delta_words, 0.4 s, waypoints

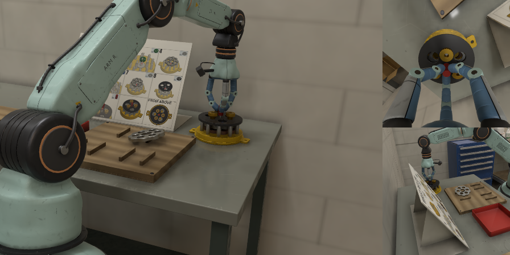R 109 313 1186, 0 100 0, -10 0 100, 9, tips 0 -11 146, 11 6 146, -11 7 146. Base. Camera 409, 2 31 95, 100 -6 0

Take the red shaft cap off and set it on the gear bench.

R up 9 open 21t500527480i466481469m534480469 B500500500
